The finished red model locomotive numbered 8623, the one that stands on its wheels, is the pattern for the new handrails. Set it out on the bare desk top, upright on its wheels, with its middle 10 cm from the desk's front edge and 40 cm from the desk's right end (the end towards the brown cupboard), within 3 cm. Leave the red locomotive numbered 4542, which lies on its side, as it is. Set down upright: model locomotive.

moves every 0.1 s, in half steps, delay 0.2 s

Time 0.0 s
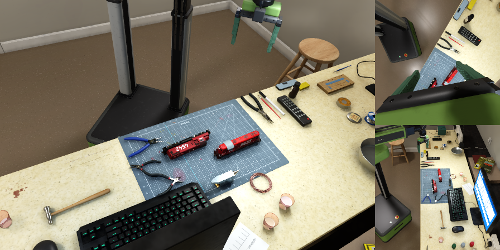C549 R568637456500600500595500470110e547570471

hold
R500500496500502500500
R499500490500504500494
R498500478500510500500
R497500464500514500492
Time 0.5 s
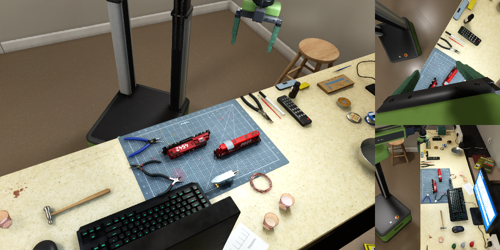C549 R568637456500600500595500470110e547570470

R497500448500522500500
R497500435500528500491
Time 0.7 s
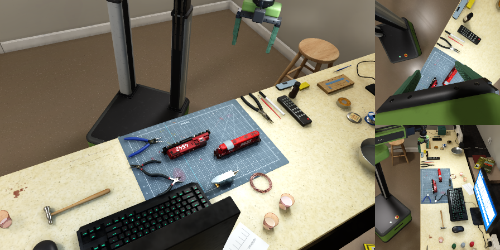C549 R567637454500600500594500467097e547570468

R501500498500500500500
hold
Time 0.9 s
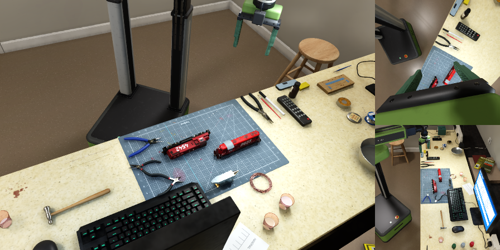C549 R567637452500600501593500463090e547570466

hold
hold
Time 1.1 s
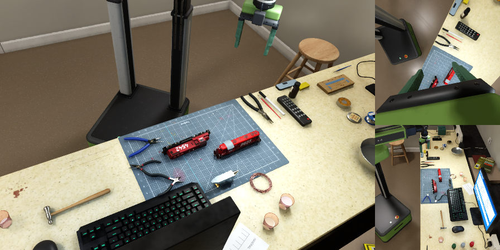C549 R567637452500600501593500463088e547570466

hold
R501500503
R501500507
R501500514
R501500519
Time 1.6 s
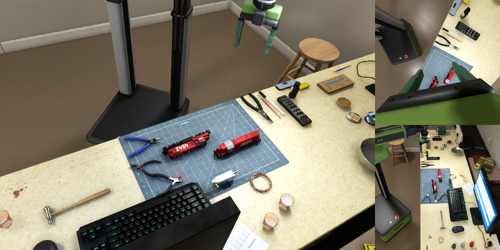C549 R567637452500600501593500463088e547570467

R501500519
R501500514
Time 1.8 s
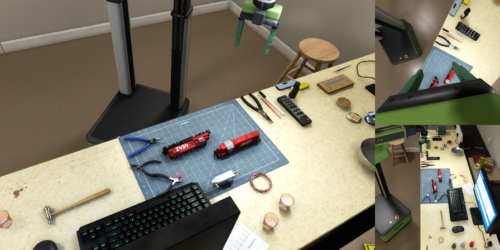C549 R567637453500600501593500463088e547570468

hold
hold
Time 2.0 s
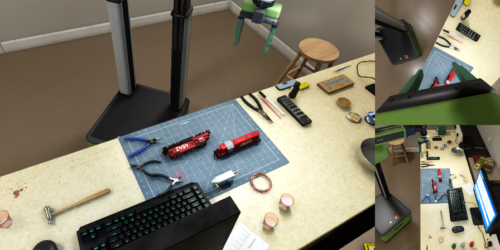C549 R567637455500600500593500463088e547570470

hold
R500500500
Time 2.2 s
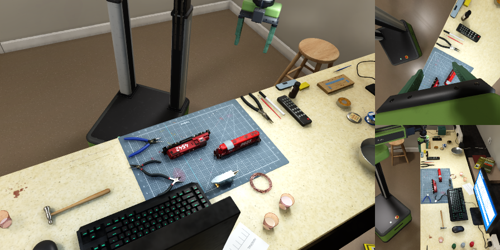C549 R567637455500600500593500463088e547570470

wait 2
R500506500
R500516500e500516500
R500528500e500528500
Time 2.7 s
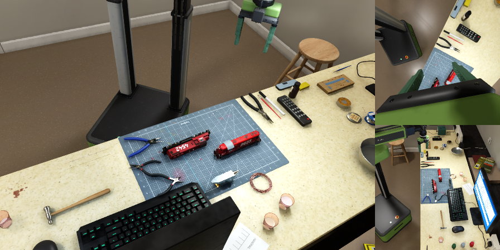C549 R567638455500600501593500463088e547570470

R500540500e500540500
R500552500e500548500
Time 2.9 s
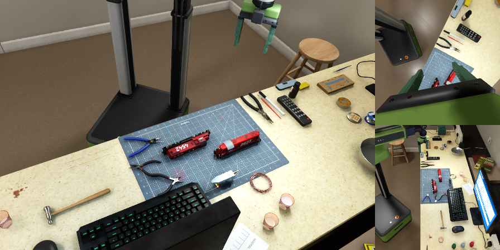C549 R568640455500600501593500463088e547573470

R498564499e500554500
R498568499e500556500
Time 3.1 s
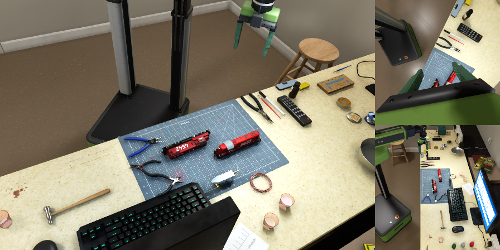C549 R568644455500600501593500463088e547577470

R500570500e500556500
R500568500e500556500
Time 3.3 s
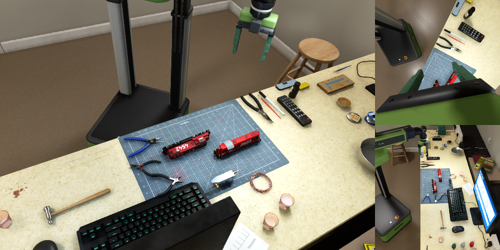C549 R567647455500600501593500463088e547579470

R500570500e500556500
R500568500e500556500
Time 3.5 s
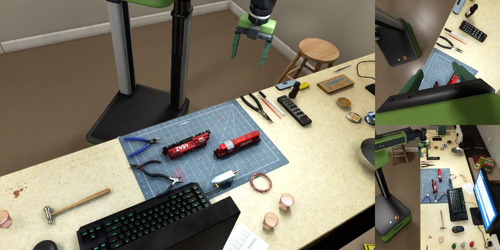C549 R567654455500600501593500463088e547587470

R500568500e500556500
R500568500e500556500
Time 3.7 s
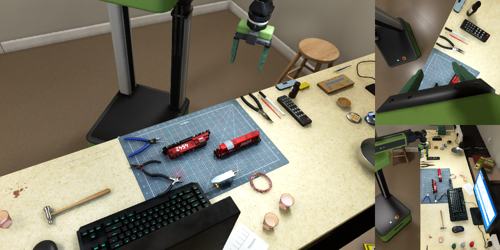C549 R567658455500600501593500463088e547589470

R500570500e500556500
R500568500e500556500
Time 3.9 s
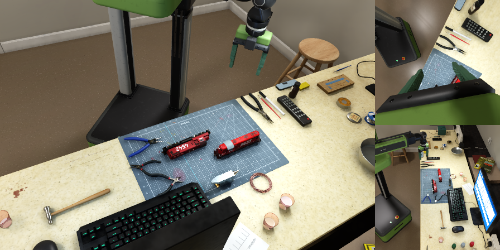C549 R567664456500600501593500463088e547597470

R501568498e500556500
R501568498e500556500
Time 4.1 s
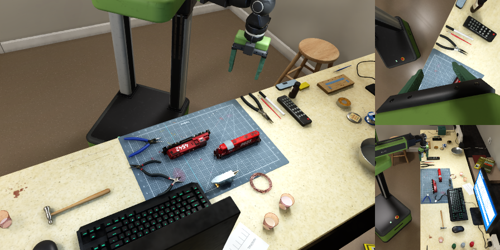C549 R567669456500600501593500463088e547602470

R500568500e500556500
R498568499e500556500
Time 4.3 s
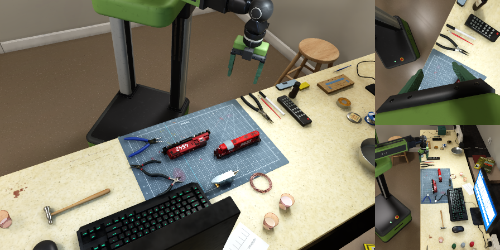C549 R568674455500600501593500463088e547607470

R498568499e500556500
R500566500e500556500
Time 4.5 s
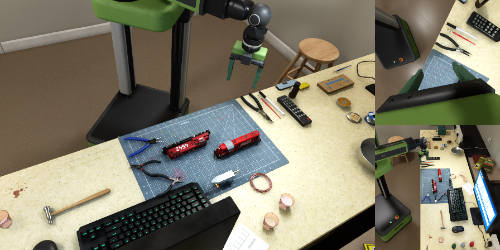C549 R568678455500600501593500463088e547609470

R500558500e500556500
R500546500e500546500
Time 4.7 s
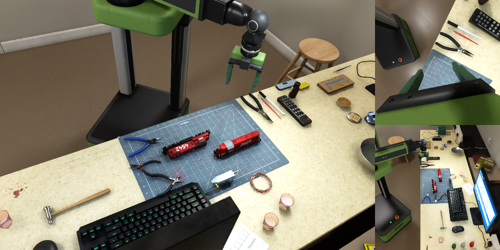C549 R567684455500600501593500463088e547617470

R500530500e500530500
hold
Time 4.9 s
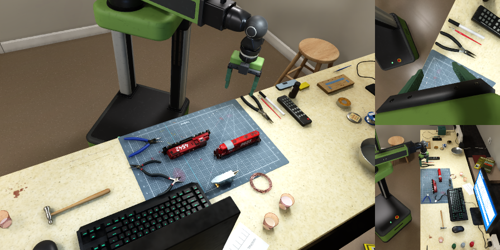C549 R567687455500600501593500463088e547619470

hold
hold
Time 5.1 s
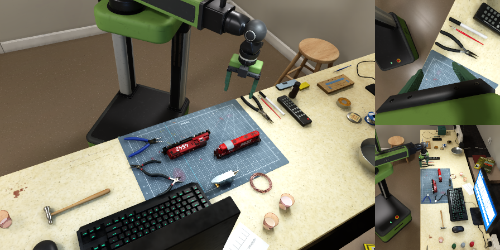C549 R567690455500600501593500463088e547622470

R499500493500502500500
R499500486500506500496
R497500471500512500500
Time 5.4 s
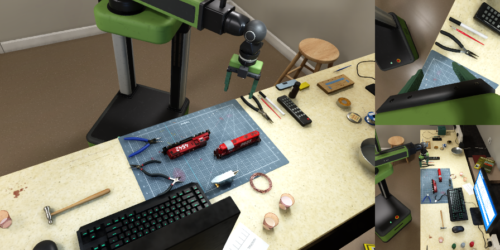C549 R567690455500600501593500463088e547623470

R497500460500516500495
R497500443500522500500
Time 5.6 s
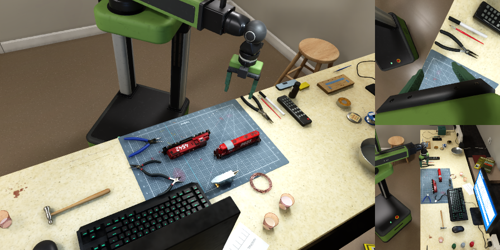C549 R567690454500600501592500462084e547623468

R497500430500526500494
R497500418500532500500
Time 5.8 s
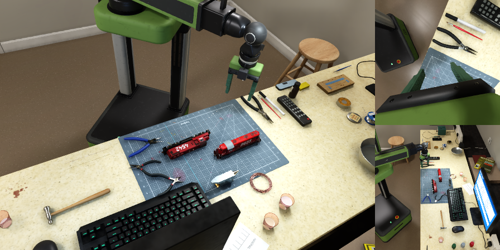C549 R567690451500600501591500458079e547623466

R496500411500536500494
R494500406498538499500
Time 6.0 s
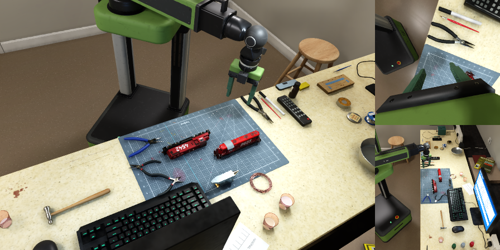C549 R567690444500600501586501449073e547623458

R495500401497538501494
R496500400497538501500
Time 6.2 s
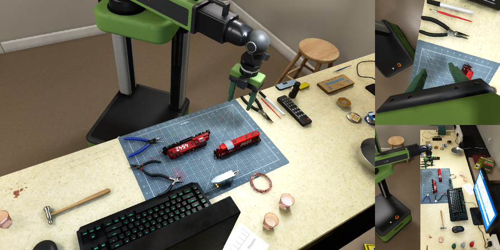C549 R566690436500600501580501440067e547623451

R496500402500538500496
R495500409500536500500
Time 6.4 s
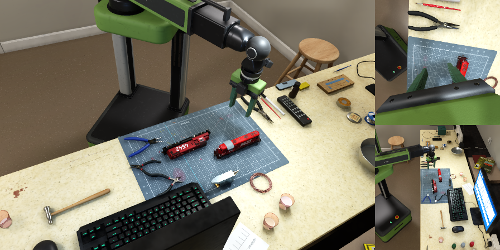C549 R566690430500600501575501433061e547623447

R495500417498532499497
R497500430497528501500
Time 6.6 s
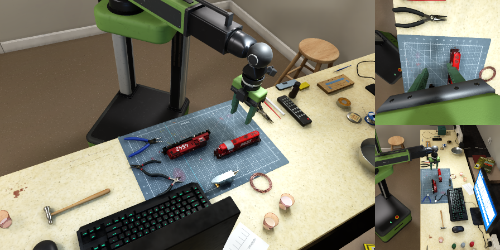C549 R566690421500600501566501425057e548623439

R497500443498522499500
R498500458500516500500
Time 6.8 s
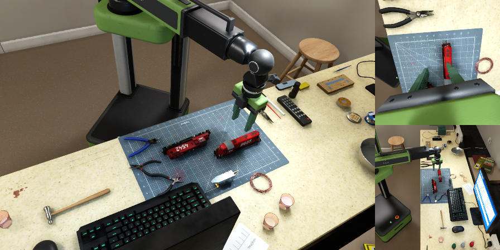C549 R565690412500600501556501417054e548623429

R499500472500510500500
R500500484
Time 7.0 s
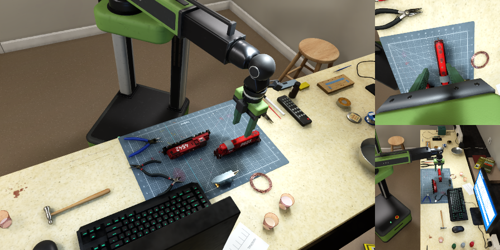C549 R565690407500600501551501414054e548623425

hold
hold
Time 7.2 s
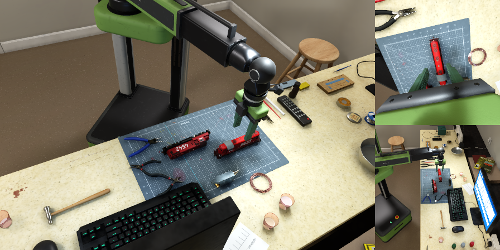C549 R565690405500600501549501413054e548623424

hold
hold
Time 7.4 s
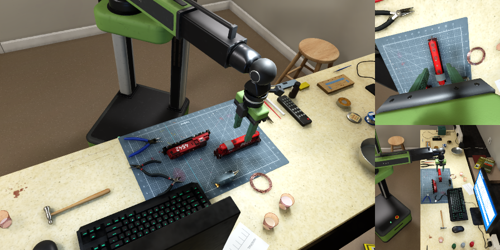C549 R565690404500600501548501412054e548623423

R500510500e499510502
R500526500e499526502
R500546500e499542502
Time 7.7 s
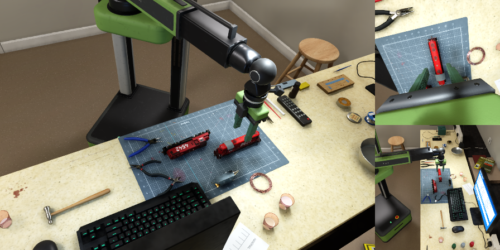C549 R565690404500600501548501412054e548623423

R500558500e499552502
R500558500e499556502
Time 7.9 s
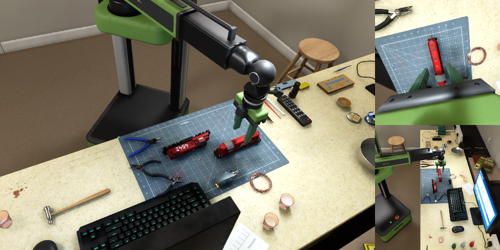C549 R565694404500600501548501412054e548626423

R500550500e499550502
R500532500e499532502
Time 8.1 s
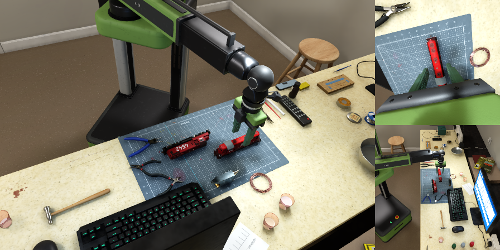C549 R565697404500600501548501412054e548629423

hold
hold
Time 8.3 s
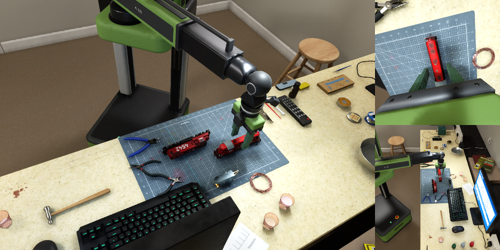C549 R565702404500600501548501412054e548635423

hold
R500500500500502500497
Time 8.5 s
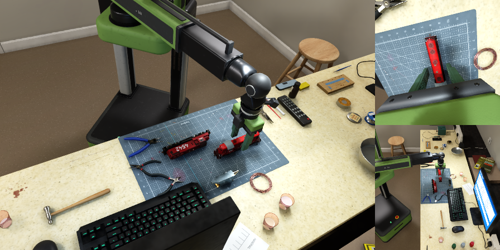C549 R565703404500600501548501412054e548636423

hold
hold
R500500500500500500497
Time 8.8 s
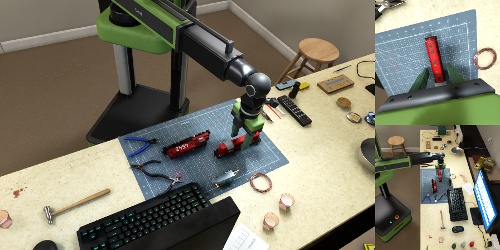C549 R565703404500600501548501412051e548635423

hold
R500500500500500500497
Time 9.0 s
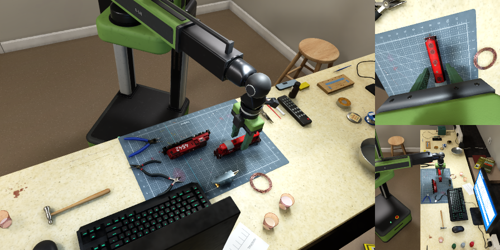C549 R565703404500600501547501412051e548635423

hold
R498500499500500500497
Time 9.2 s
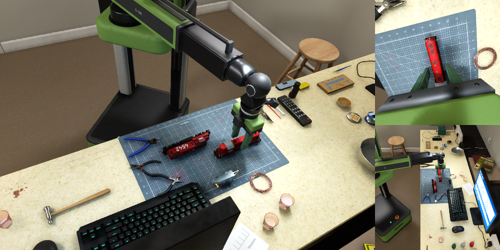C549 R565703404500600501547501412048e548636423

hold
R498500499500500500497
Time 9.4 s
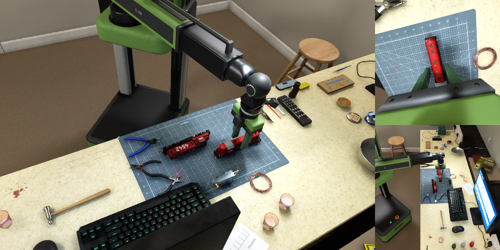C549 R565703404500600501547501412045e548636423

R500500500
R500500500500500500497
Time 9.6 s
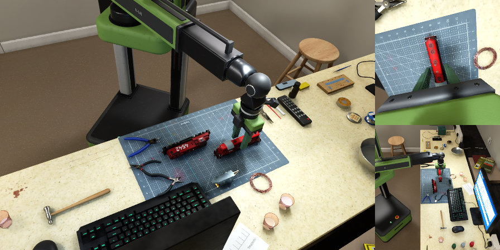C549 R565703404500600501547501412042e548636423

hold
R500500500500500500497
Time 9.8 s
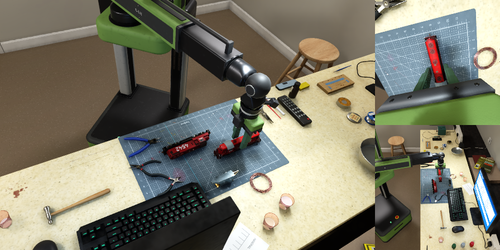C549 R565703404500600501547501412036e548636423

hold
R500500500500500500497
